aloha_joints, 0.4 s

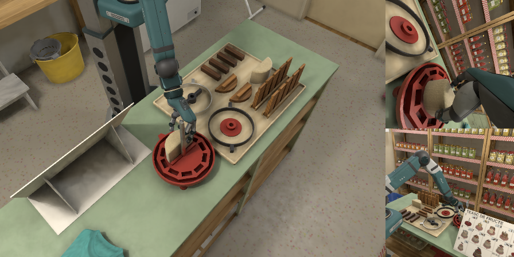R joints 41 46 106 -16 -39, 512 -403 120, -8 -43 -90, 98 -18 0, 39, tips 16 11 124, 15 86 126, 6 44 67. Torso joints 697. Base. Camera 825 -882 992, -27 49 -83, 88 48 0
[0.712, 0.802, 1.852, -0.282, -0.688, 0.41, 0.016, 0.011, 0.124, 0.015, 0.086, 0.126, 0.006, 0.044, 0.067, 0.697, 0.000, 0.000, 0.000]

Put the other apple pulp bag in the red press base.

[0.707, 0.755, 1.880, -0.263, -0.684, 0.41, 0.016, 0.010, 0.124, 0.015, 0.083, 0.126, 0.006, 0.043, 0.074, 0.697, 0.000, 0.000, 0.001]
